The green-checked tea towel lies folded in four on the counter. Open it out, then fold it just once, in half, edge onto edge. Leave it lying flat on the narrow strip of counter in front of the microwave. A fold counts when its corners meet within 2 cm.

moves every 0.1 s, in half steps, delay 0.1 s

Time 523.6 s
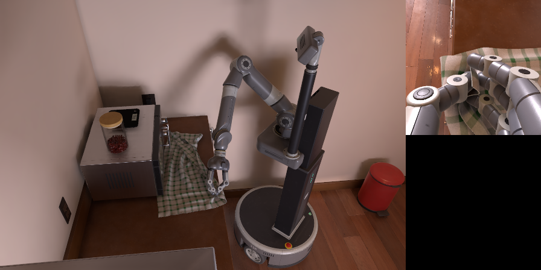C540 R508807498488570430402480496000t500493675i530500676m500514681r470498676e547698620

R478478504t500502499r500502501
R465484502
R451490504
R442494504
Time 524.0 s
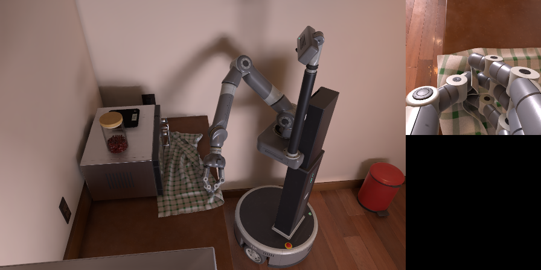C540 R504804499489570430402481496000t500492675i530501677m500514681r470500677e547699622

R442494504
R453504503
R465514502
R475518501
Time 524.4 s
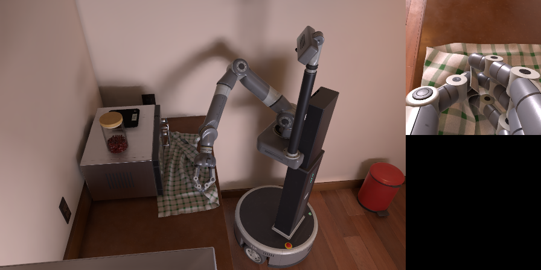C540 R491804500489570430402481496000t500492675i530502677m500513680r470500677e543704624

R485518499
R494512499
hold
hold
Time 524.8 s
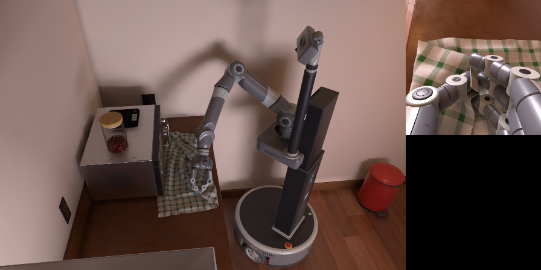C540 R488807500489570429402481496000t500492675i530502677m500513680r470500677e540708623

hold
hold
R500506500
R500510500
R502508501
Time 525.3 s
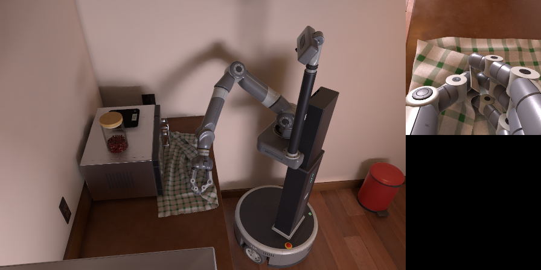C540 R488808500489570430402481496000t500492675i530502677m500513680r470500677e540708623

R502504501
R500500500t500504499
R500500500t500505498r500499500
hold
